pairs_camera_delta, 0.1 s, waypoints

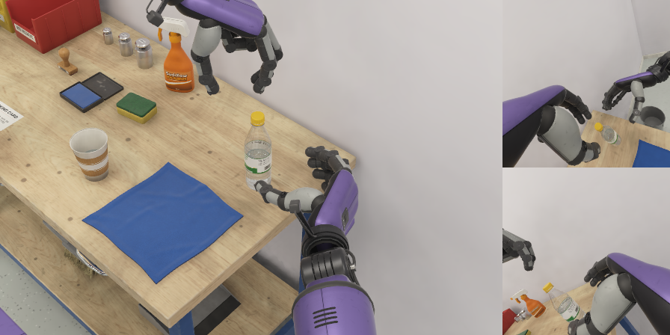R 86 10 1546, -57 -32 76, 79 -46 40, 120, tips 26 9 217, 37 155 219, 7 155 219, -22 156 212, -48 158 191. L -34 -183 1484, 1 71 71, -99 13 -11, 70, tips 27 -34 218, 42 -130 219, 11 -131 219, -17 -71 115, -37 -68 104. Camera 2129, -1 -71 -71

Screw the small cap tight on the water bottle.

done
